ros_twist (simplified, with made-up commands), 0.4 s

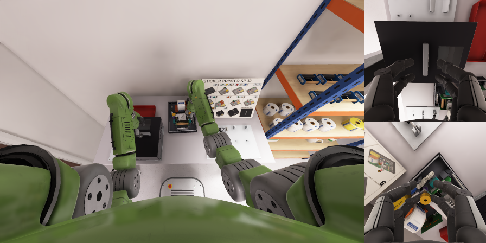R 565 -70 114, -1 0 -100, -79 62 0, 32, tips 18 -24 146, 18 24 146, -18 18 148, -18 -18 149. L 413 254 183, 0 0 -100, 100 0 0, 46, tips 18 31 147, 18 -31 146, -18 -31 147, -18 31 146. Base. Head 0 60. Camera 100 1 826, 50 0 -87, 0 -100 0

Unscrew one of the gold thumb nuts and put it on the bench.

right_twist: {linear: {x: 0.013, y: -0.008, z: 0.000}, angular: {x: 0.00, y: -0.02, z: 0.72}}
right_gripper: {position: 0.031}
right_thumb: {thumb_x: 0.000, thumb_y: 0.000, thumb_z: 0.000}
right_index: {index_x: 0.000, index_y: 0.000, index_z: 0.000}
right_middle: {middle_x: 0.000, middle_y: 0.000, middle_z: 0.000}
right_ring: {ring_x: 0.000, ring_y: 0.000, ring_z: 0.000}
left_twist: {linear: {x: 0.000, y: -0.001, z: 0.000}, angular: {x: 0.00, y: 0.00, z: 0.00}}
left_gripper: {position: 0.047}
left_thumb: {thumb_x: 0.000, thumb_y: 0.000, thumb_z: 0.000}
left_index: {index_x: 0.000, index_y: 0.000, index_z: 0.000}
left_middle: {middle_x: 0.000, middle_y: 0.000, middle_z: 0.000}
left_ring: {ring_x: 0.000, ring_y: 0.000, ring_z: 0.000}
cmd_vel: {linear: {x: 0.000, y: 0.000}, angular: {z: 0.000}}
head: {pan: 0.00, tilt: 0.00}
